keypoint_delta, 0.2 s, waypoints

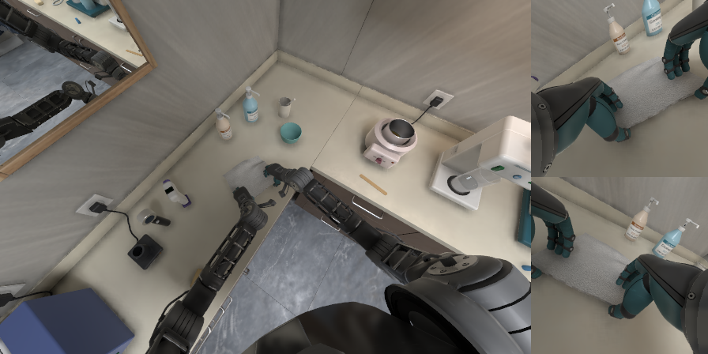R 27 792 320, -15 99 0, -61 -9 79, 45, tips 15 17 124, 21 77 126, 4 77 125, -13 77 122. L -83 793 232, 4 99 16, 62 10 -78, 45, tips 15 -17 125, 21 -77 125, 4 -77 126, -13 -77 122. Base. Camera 1696, 0 92 39, 100 0 0

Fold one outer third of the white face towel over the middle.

R499507500503500496497500503t500500500m500499500r500500500 L500507501497499503502500496t500499500i500501500m500500500r500500500 B500500500
